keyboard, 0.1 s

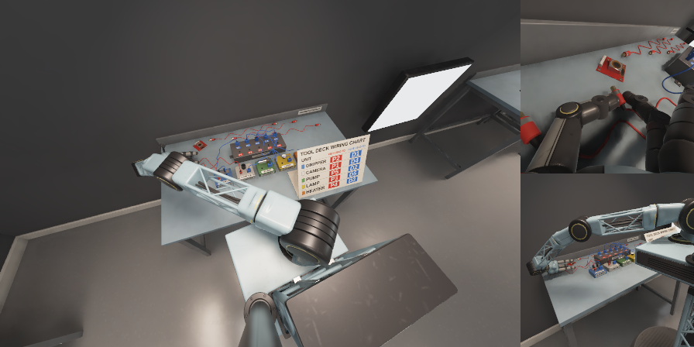R -500 919 730, 53 46 71, 85 -29 -44, 6, tips 0 8 163, 30 125 156, 0 37 181, -30 127 155. Camera 1793, 0 85 53, 100 0 0

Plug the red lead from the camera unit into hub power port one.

> d4 r10 s1 k1 q1 x6
